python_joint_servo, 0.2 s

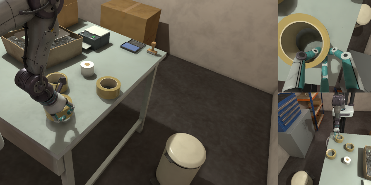R joints 3 65 139 -49 99, 377 -15 42, 43 -2 -90, -20 -98 -7, 13, tips 0 -16 123, 10 6 120, -11 6 121. Torso joints 680. Camera -4 -452 641, 71 30 -64, 49 -86 14
arm.servo_j([0.050, 1.132, 2.427, -0.861, 1.736])
arm.gripper.move(0.013)
arm.move_thumb(0.000, -0.016, 0.123)
arm.move_index(0.010, 0.006, 0.120)
arm.move_middle(-0.011, 0.006, 0.121)
torso.move(0.680)

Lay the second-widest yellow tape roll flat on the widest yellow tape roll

arm.servo_j([0.053, 1.006, 2.475, -0.783, 1.734])
arm.gripper.move(0.000)
arm.move_thumb(0.000, 0.002, 0.113)
arm.move_index(-0.003, -0.003, 0.112)
arm.move_middle(0.003, -0.003, 0.112)
